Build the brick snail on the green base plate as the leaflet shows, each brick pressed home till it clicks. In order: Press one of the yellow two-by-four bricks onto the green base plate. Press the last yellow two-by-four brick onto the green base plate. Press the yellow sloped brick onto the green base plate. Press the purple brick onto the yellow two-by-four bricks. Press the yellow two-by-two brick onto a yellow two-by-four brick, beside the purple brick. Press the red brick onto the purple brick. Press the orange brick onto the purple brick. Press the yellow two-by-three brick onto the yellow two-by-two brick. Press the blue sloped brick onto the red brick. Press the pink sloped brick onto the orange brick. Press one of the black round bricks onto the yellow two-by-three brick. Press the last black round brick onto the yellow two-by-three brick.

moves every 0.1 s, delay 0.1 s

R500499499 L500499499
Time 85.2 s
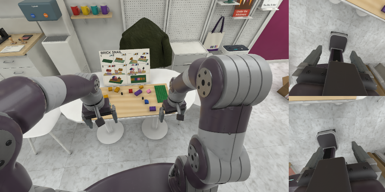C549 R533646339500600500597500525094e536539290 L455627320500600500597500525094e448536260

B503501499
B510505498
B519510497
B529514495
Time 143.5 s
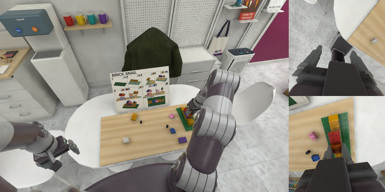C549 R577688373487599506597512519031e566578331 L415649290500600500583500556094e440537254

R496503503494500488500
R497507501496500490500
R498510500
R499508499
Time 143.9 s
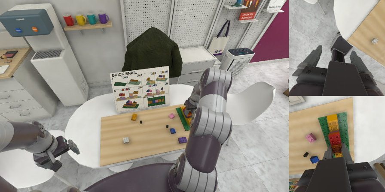C549 R576690375500600500598500519031e561579334 L415649290500600500583500556094e440537254

R499508499500500500500
hold
hold
R499503498
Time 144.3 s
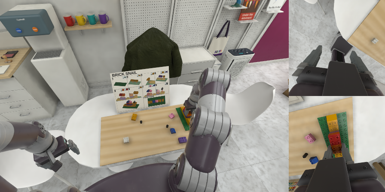C549 R576690375500600500598500519031e561579334 L415649290500600500583500556094e440537255

R500499498500500500517
R500498498
hold
hold
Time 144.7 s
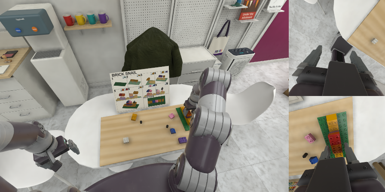C549 R576689374500600500598500519048e561578333 L415649290500600500583500556094e440537254

R500497499
R500491499
R501482499
R500467499
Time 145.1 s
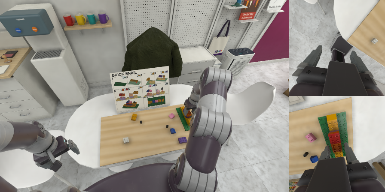C549 R576686374500600500598500519048e560575332 L415649290500600500583500556094e440537254

R495457498
R474465498500502500500
R450481499500504500500
R437493501499506500500
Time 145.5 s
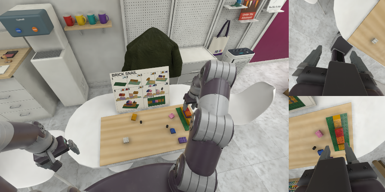C549 R565672374500600501599499516048e552565327 L415649290500600500583500556094e439537254

R435500501499507501500
R436503501500508501500
R438504501500508501500
R438507500500508501500
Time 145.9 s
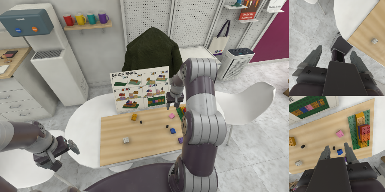C549 R538673375501600500600499504048e537564328 L415649290500600500583500556094e440537254

R439509499500508501500
R438510499500508501500
R437510500500509501500
R438513501500509501500
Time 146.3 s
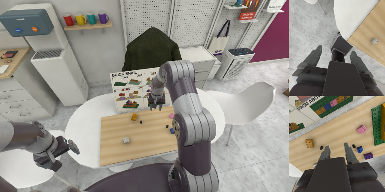C549 R512677375501600500600499492048e522569330 L415649290500600500583500556094e440537254

R440517501501508501500
R445520499501507501500
R453522497500506501500
R465523498500505502500
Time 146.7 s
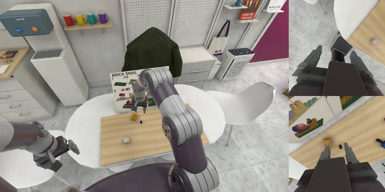C549 R488686375501600499598499481048e508579332 L415649290500600500583500556094e440537254

R476523499
R487519499501501501500
R495514499
R499508499
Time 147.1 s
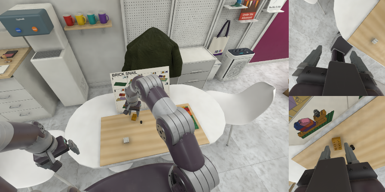C549 R481694375500600500598499478048e504586333 L415649290500600500583500556094e440537254

hold
hold
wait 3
R502499500
hold
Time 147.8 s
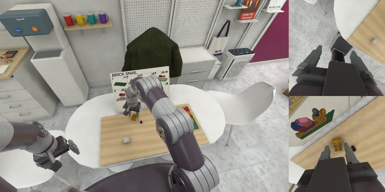C549 R481695375500600500598500478048e504587333 L415649290500600500583500556094e440537254

hold
hold
R501506500
R502512500500501500500
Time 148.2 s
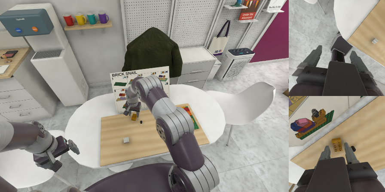C549 R482696376500600500598500478048e504588334 L415649290500600500583500556094e440537254

R502513500
R501510499500500500474
R501505499
hold
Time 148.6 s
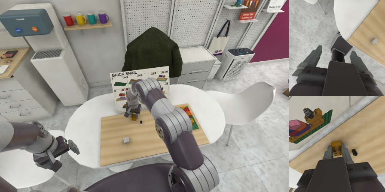C549 R482700376500600500597500478030e503591335 L415649290500600500583500556094e440537254

hold
R501500499
R501494499
R504485499
R514473498500499500500
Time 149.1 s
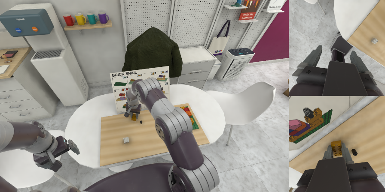C549 R482699375500600500597500478031e504588334 L415649290500600500583500556094e440537254

R526467495500497500500e517466496 Le500501500
R540469493500495500500
R550474491499493500500
R557480490499492499500
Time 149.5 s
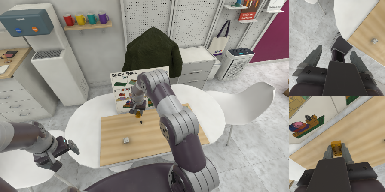C549 R495686374499600501599501483031e514574332 L415649290500600500583500556094e440538254

R560485491499492499500
R560489491499492499500
R562491491500491499500
R564491491500491499500
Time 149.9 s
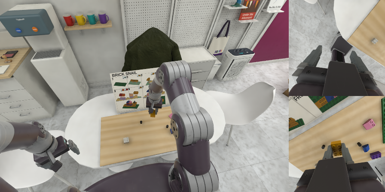C549 R520680370499600500600501495031e530566329 L415649290500600500583500556094e440538254

R564491490500492499500
R564493490499492498500
R564495490499492498500
R563496491500492499500
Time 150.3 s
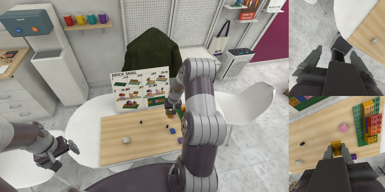C549 R548677366499600500600501508031e546563326 L415649290500600500583500556094e440538254

R560498491500492499500
R553503491499494497500
R544508493498496494500
R527517496497498492500
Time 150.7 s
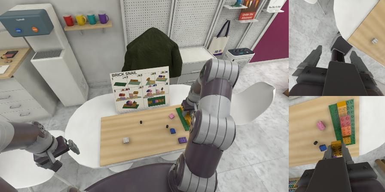C549 R572678363501600499598499518031e558565325 L415649290500600500583500556094e440538254

R512523499496499491500
R503520500497500492500
R500513499498500494500
R500506498
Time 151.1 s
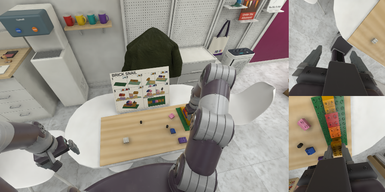C549 R577686362512599494598490519031e558572330 L415649290500600500583500556094e440538254

hold
hold
hold
hold
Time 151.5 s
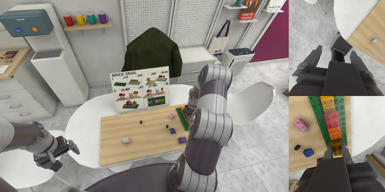C549 R577687362513599494597488519031e557572330 L415649290500600500583500556094e440538254

hold
R499499499
hold
R499499498
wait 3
R499500500
R500500500
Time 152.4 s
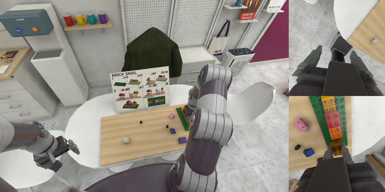C549 R577688362513599494597488519031e557572330 L415649290500600500583500556094e440538254

R503500501
R505499500
R504499497
R502500494501500501500
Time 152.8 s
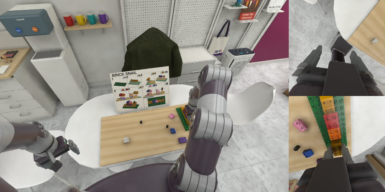C549 R578688362513599494597488519031e558573330 L415649290500600500583500556094e440538254

R502501494503500507500
R502502496506500512500
R502505498505500510500
R501509499
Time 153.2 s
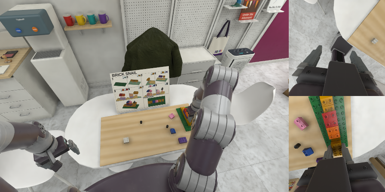C549 R579689361502600500598498519031e564572328 L415649290500600500583500556094e440538254

R499509499
hold
hold
R499503499
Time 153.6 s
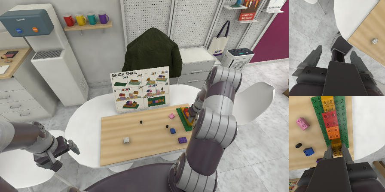C549 R579689362500600500598500519031e564573329 L415649290500600500583500556094e440538255

R499501499500500500517
R499500499
hold
hold
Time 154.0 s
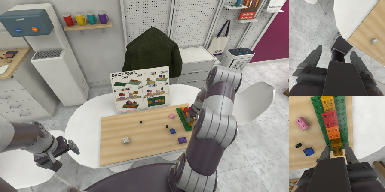C549 R579690361500600500598500519048e564572328 L415649290500600500583500556094e440538254

R499498499
R500491499
R500481498500501500500
R498466498500504500500
R493456497500509500500
